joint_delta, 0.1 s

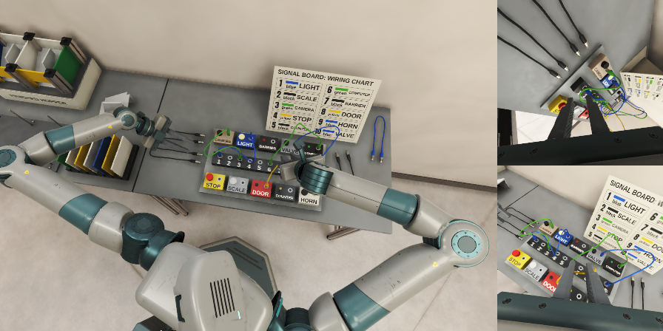R joints 108 32 -92 130 -103 66 -120, 529 8 270, 41 41 -82, 70 -71 0, 24. L joints 51 99 -64 124 -55 46 -98, 431 387 143, 28 -63 -72, 89 -11 44, 28. Torso joints 714. Base. Camera 150 -53 1157, 30 17 -94, 50 -87 0

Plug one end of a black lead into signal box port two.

R501500500500501501500500 L550507425481541500519500 B500500500
